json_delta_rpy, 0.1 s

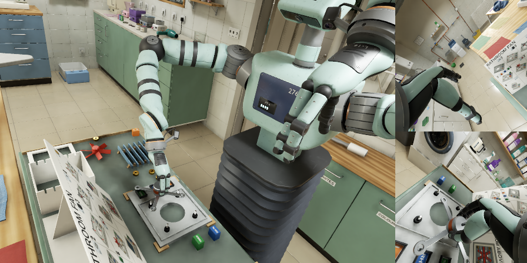R 432 -107 949, 0 0 -100, 34 94 0, 32, tips 13 15 104, 17 59 105, 3 61 105. L 511 267 1368, 0 0 -100, -100 0 0, 81, tips 13 10 103, 18 -89 104, 3 -90 105. Base. Camera 797 367 1512, -62 -60 -51, -75 65 14

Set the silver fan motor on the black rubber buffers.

{"right": {"position": {"x": -5.0, "y": 14.7, "z": -2.1}, "grip": 0.21}, "left": {"position": {"x": 0.0, "y": 0.4, "z": -0.1}}}
